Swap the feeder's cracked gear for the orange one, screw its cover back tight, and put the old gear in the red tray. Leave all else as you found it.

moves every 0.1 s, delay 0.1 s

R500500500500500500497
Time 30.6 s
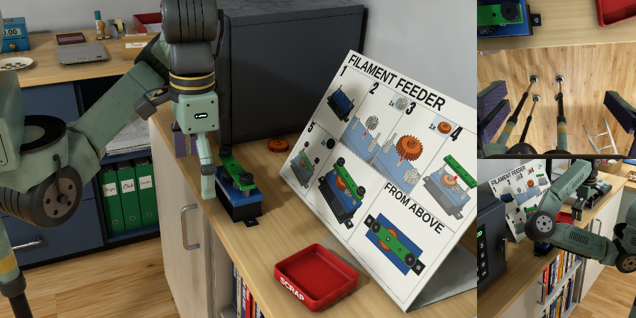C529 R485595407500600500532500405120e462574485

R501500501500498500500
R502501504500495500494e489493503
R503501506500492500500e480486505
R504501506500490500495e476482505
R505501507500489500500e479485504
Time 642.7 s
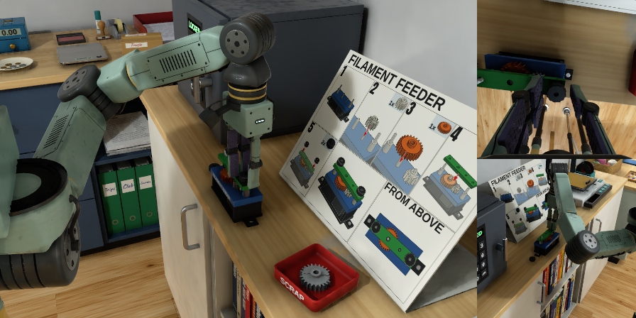C529 R504609432500600501554501416038e428585463

R500500501500469500500
R500500501500469500500
R500500500500477499500
R500500500500488499500
R500500500
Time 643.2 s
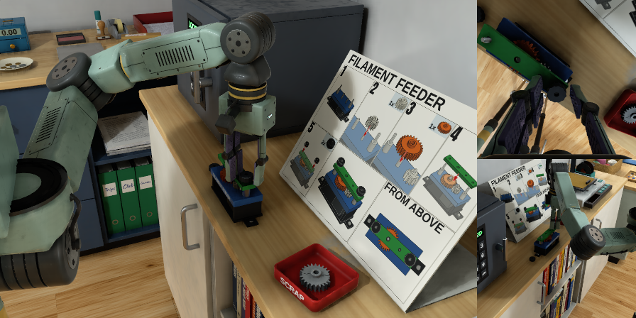C529 R504609432500600501588501452038e425578461

hold
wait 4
R500500500500500500462
hold
hold
hold
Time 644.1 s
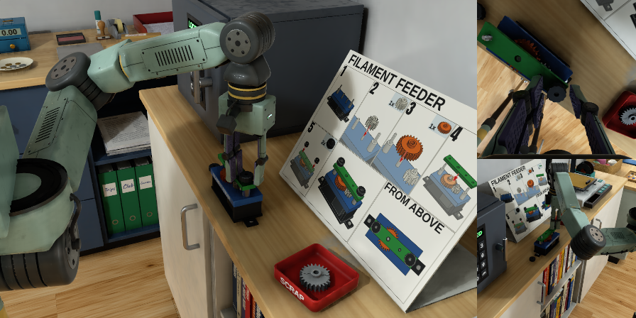C529 R504609432500600501588501453034e425578461

hold
hold
hold
hold
hold
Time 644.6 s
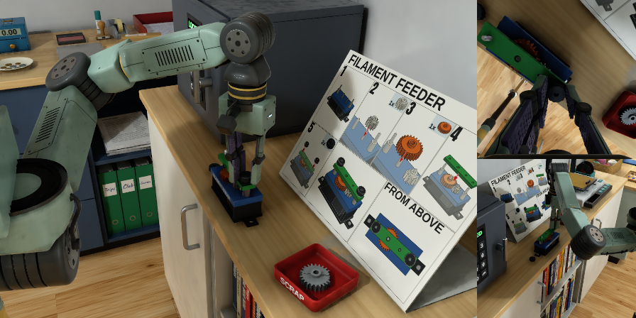C529 R504609432500600501588501453024e425578461

hold
hold
hold
hold
hold
hold
R499500500
hold
hold
R500500500
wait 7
R500500500500507500500
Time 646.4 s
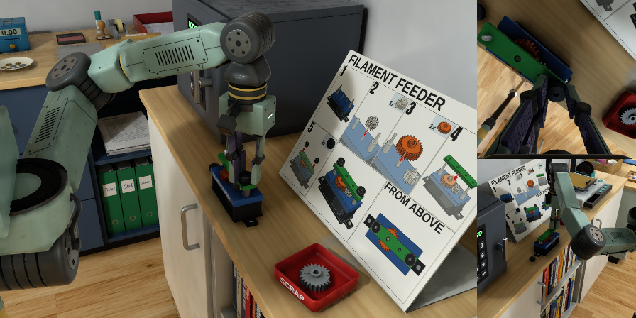C529 R504609432500600501588501453024e425578461

R500500500500520500500
R500500500499529500500
R500500500500530500500
R500500500500531500500
R500500500500531500500
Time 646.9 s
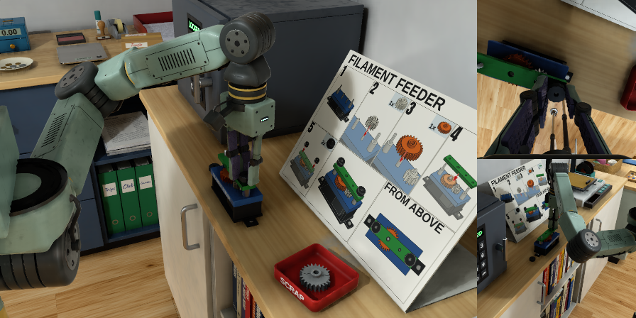C529 R504609432500600501561501421024e427583463

R500500500500531500500
R500500500500530500500
R500500500500530500500
R500500500500524500500
R500500500500512500500
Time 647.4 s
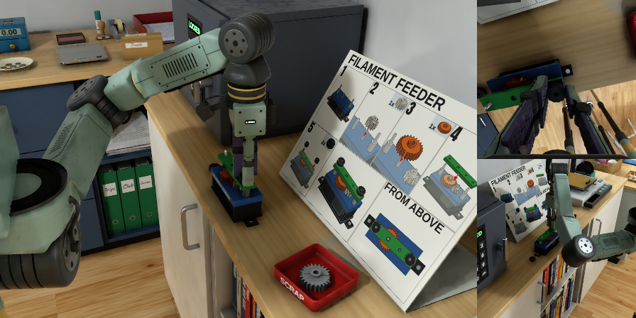C529 R504609432500600501509501400024e431590464

hold
hold
R500500500500500500514e496493499
hold
hold
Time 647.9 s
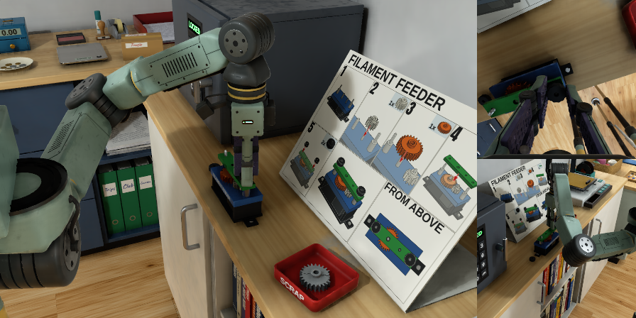C529 R504609432500600501503501400028e431589464

hold
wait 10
R500500500500500500462
hold
hold
hold
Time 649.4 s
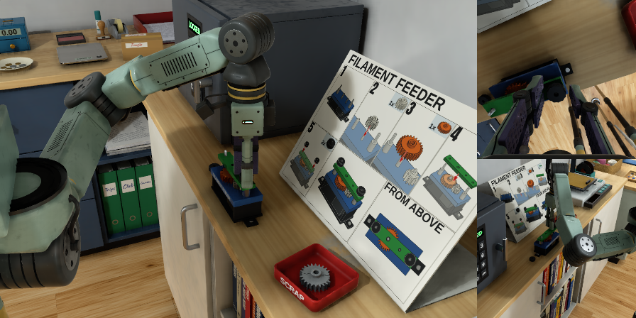C529 R504609432500600501503501400033e430589464

hold
hold
hold
hold
hold
